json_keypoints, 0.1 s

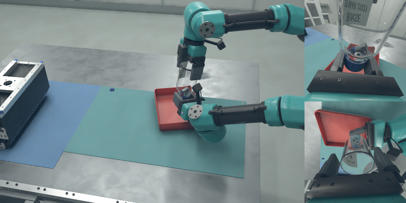R 855 -152 210, 13 11 -98, -47 88 4, 88. L 873 -141 100, 50 -87 0, -85 -49 -19, 46. Camera 862 901 881, 9 -79 -61, -100 -9 -4
{"right": {"points": [839.3, -165.4, 328.3, 880.6, -199.3, 208.1, 829.4, -104.3, 212.2]}, "left": {"points": [813.3, -37.0, 100.2, 845.4, -157.1, 93.6, 901.3, -124.8, 105.9]}}

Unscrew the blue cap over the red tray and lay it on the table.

{"right": {"points": [839.9, -165.2, 328.5, 881.4, -199.1, 208.4, 830.2, -104.2, 212.4]}, "left": {"points": [813.3, -37.1, 100.6, 849.6, -154.7, 95.0, 897.2, -127.2, 105.5]}}
